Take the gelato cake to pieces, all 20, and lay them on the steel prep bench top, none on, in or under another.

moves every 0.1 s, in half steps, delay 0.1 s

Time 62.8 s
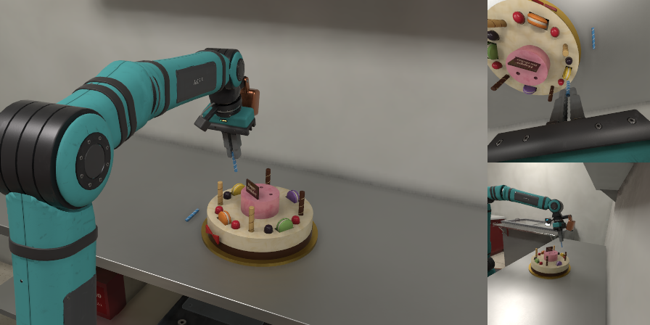C525 R493629538513596526409501542007

R415544564545498479500
R424560555543498480500
R434572547544498481500
R449580533539500484500
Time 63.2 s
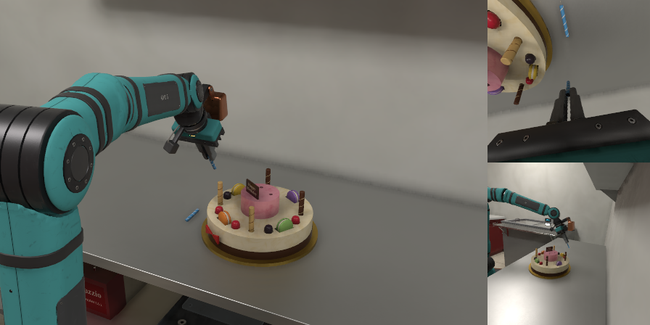C525 R478636550525583550410502543007

R462582518535498486500
R471580509528498489500
R478578500519498493500
R486572493
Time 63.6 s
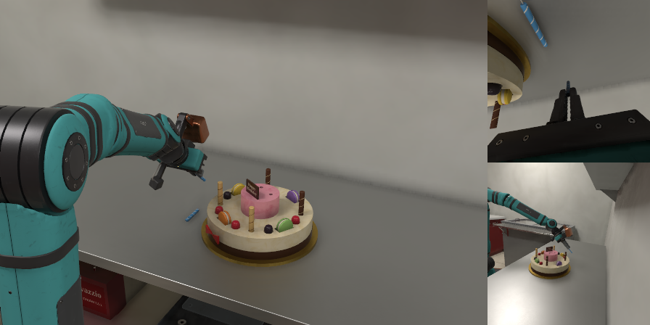C525 R470653555532567567410501543007

R491562486
R492550484
R492542482
R493536486
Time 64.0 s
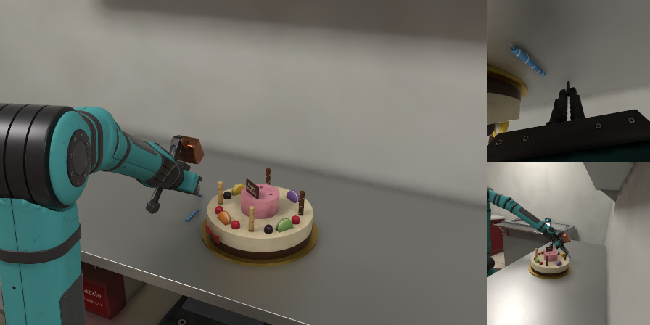C525 R468663554533565569409500542007

R496524491
R500512496500500500513
R501504497
hold
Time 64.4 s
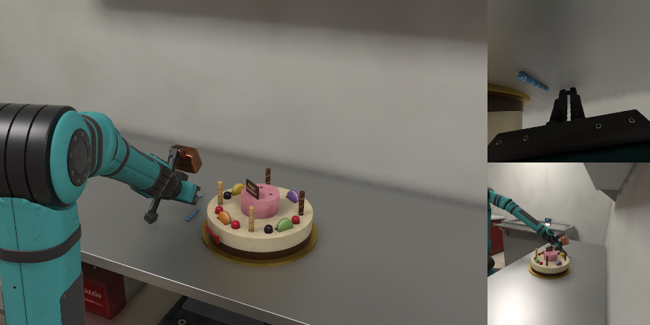C525 R467668552533564569409500542018

hold
hold
hold
hold
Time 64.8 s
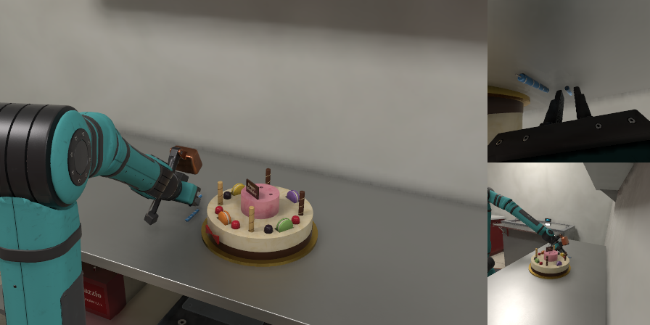C525 R467668552533564569409501542020

hold
R501496497
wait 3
R503466496498500501500
R506434493497504504500
R514410487488510508500
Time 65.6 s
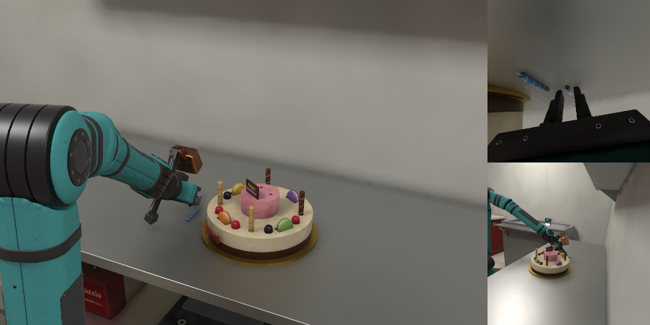C525 R468667552533565569409501542020

R519408480479516512500
R525414474472520516500
R531416468469522519540
R539418459468524521540
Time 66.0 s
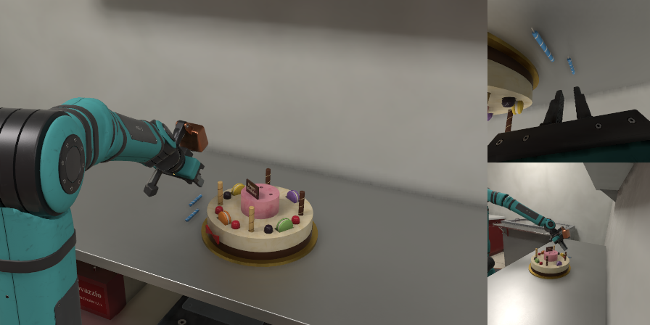C525 R471650548534575557414500551022

R544422454467526523529
R550430449468526524500
R557436446469526525500
R562444443470526526500
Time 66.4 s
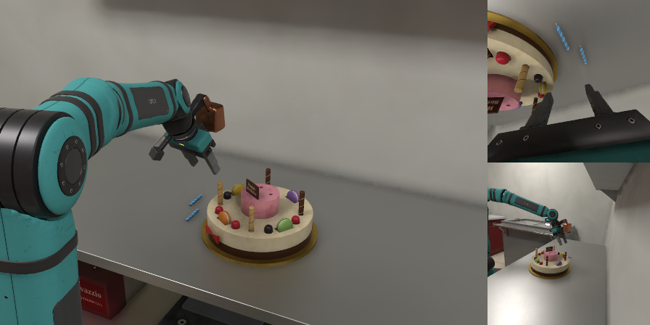C525 R478638541530588538422499562061

R566450438470526526500
R569460436471528527500
R571468435473528527500
R576480432474526528500
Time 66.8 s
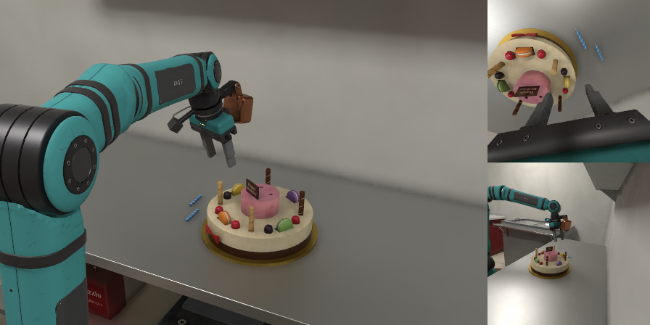C525 R491628530516597515434499575061

R581490429477524528500
R574510438482520524500
R557530452488514513500
R534530472
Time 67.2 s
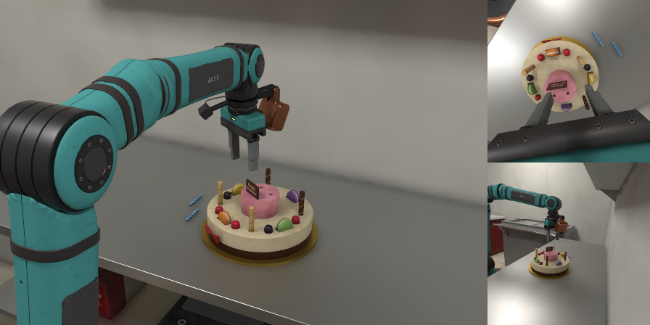C525 R504627519501600502445499583061

R514518485
hold
hold
R501498498500500500500
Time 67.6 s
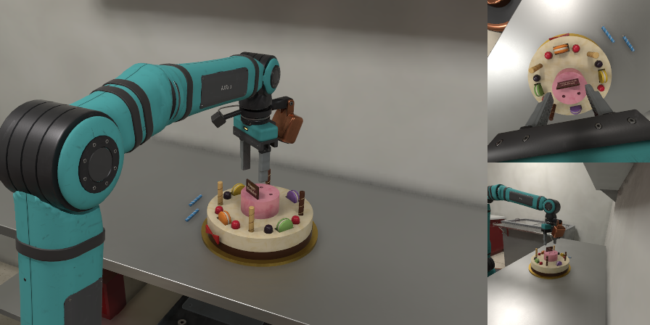C525 R506631516500600500447500585061

hold
hold
R498508499
R498522499
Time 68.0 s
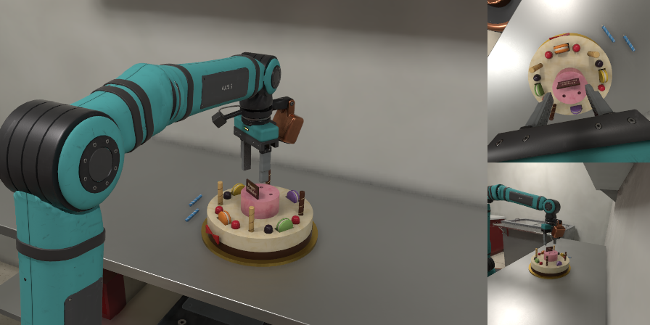C525 R507631516500600500447500585061

R498534499
R499538497500500500493
R499528497
R499516497500500500493
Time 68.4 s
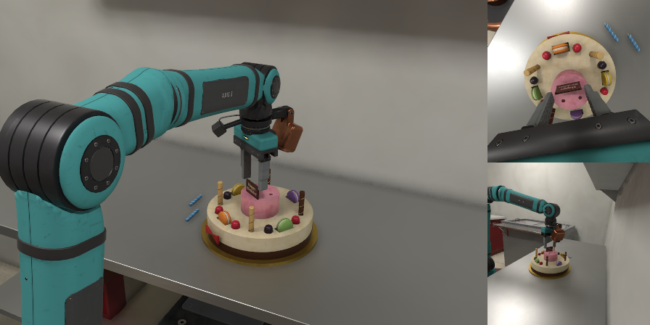C525 R507637516500600500447500585054

R498504499500500500493
R498500499500500500493
hold
hold
R499498497500500500493
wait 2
R498486499
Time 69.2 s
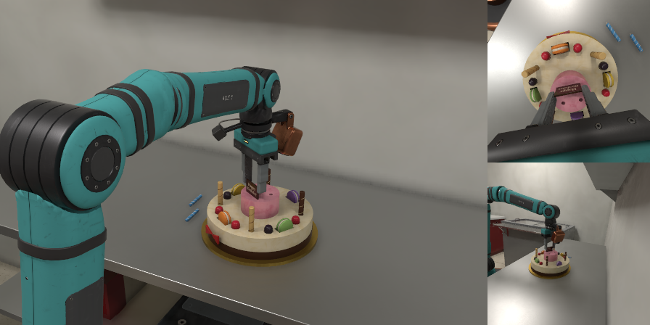C525 R507638516500600500447500585049

R499474497
R499462497
R499460497
R498472499
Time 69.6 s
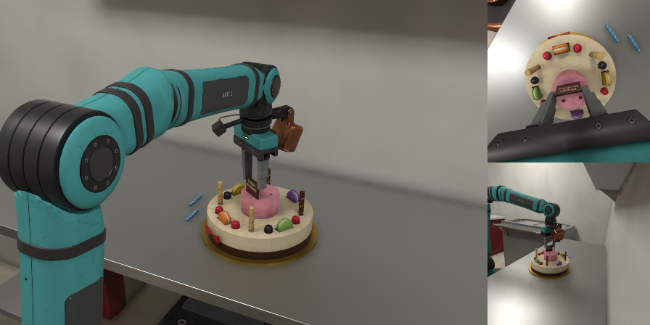C525 R507634516500600500447500585049

R498486499
R498494499
hold
hold
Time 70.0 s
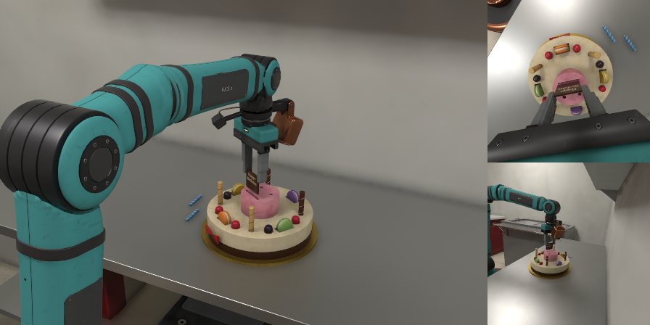C525 R507632516500600500447500585049

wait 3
R498498499
hold
hold
R519492477501500498500
R541488455503500495500
R564484434510500485500
R575488427517498473500
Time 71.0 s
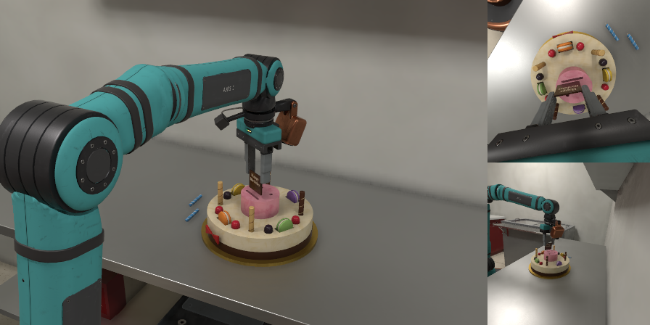C525 R511631512501600501447500585049

R578494426521498463500
R577502428523498460500
R573510431523498460500
R571520431525498461500
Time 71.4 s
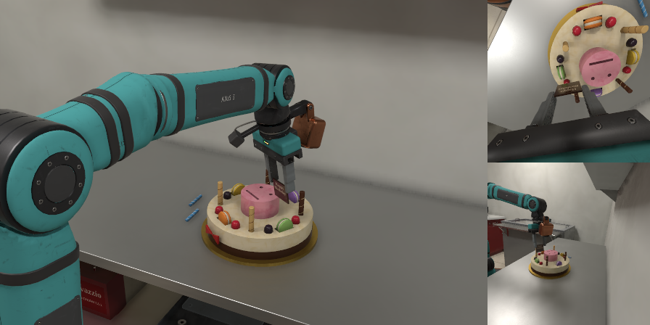C525 R523630500519598512446500584049

R565532433525498462500
R559544436525498462500
R551556445527498460500
R542568451527498460500
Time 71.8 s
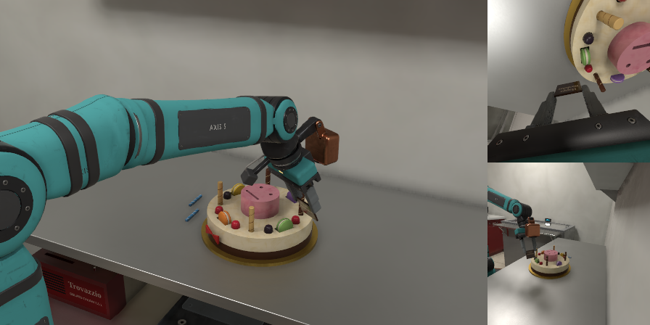C525 R536636489540588527445500583049

R531578461524498461500
R520584470524498465500
R506586480518496474500
R497584486512498482500
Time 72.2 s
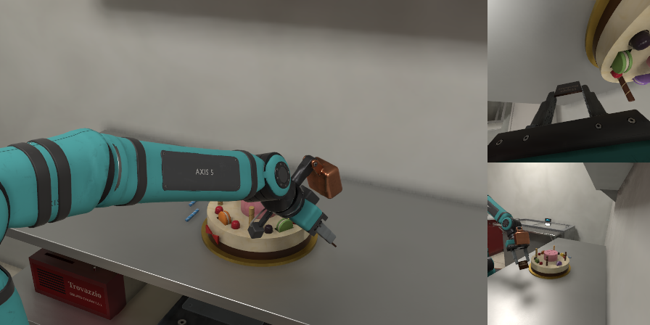C525 R543651481560569541444500583049

R491572489506498492500
R485558490
R485544490
R485536490
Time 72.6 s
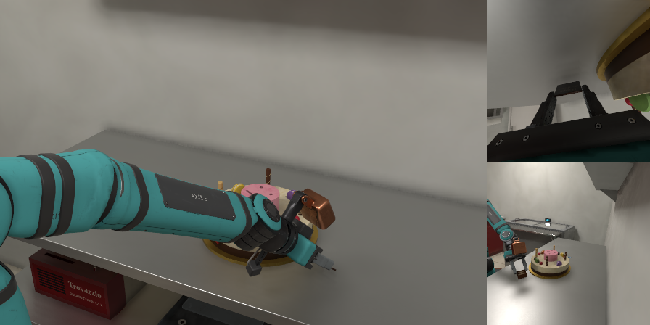C525 R542662479563564544443500582049

R490526493
R495516497500500500514
R498506499499500502512
hold
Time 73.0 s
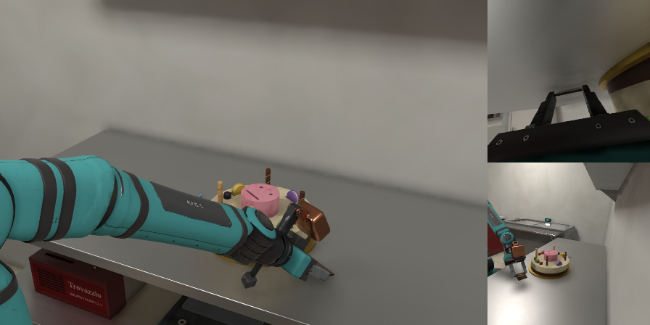C525 R540667478563564544443500582060

hold
hold
hold
R498468499
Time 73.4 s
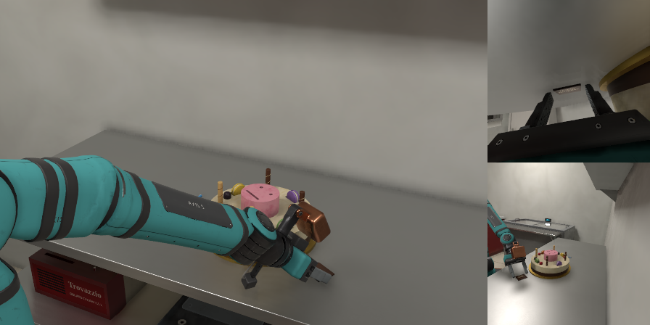C525 R540668478563565544443500582062

R498438499498500503500
R494422498493502510500
R490426500487500518500
R488432504485500521500
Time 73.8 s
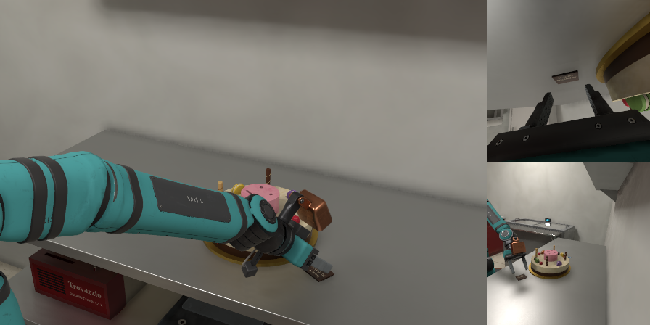C525 R539658478561568542443500582062

R482426505482500526500
R475416507478500531462
R465410512475500536500
R456410518475498539500
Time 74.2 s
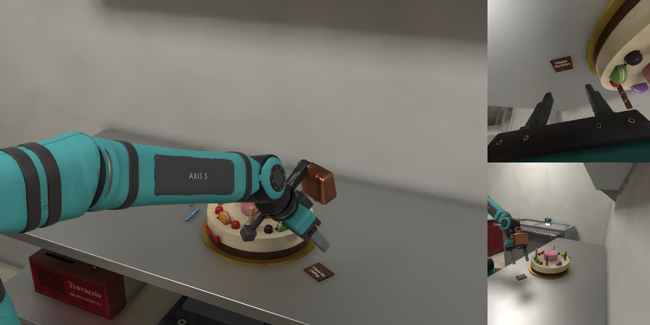C525 R536645479548581533443500582050

R444418524474500538500
R437428531474500538500
R426444539474500538500
R419460543472500539500
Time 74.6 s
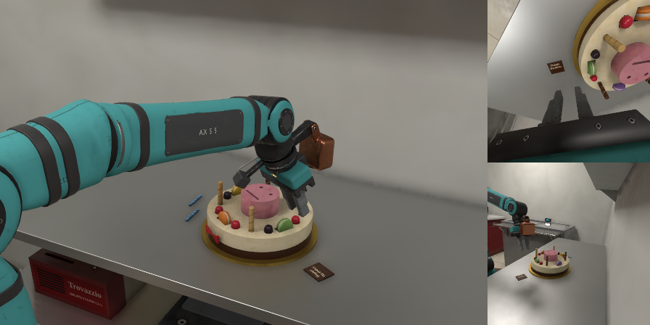C525 R526631484527594519443500582024

R412486548474500538500
R411510550475500536500
R424534542482500526500
R448544529488502516500
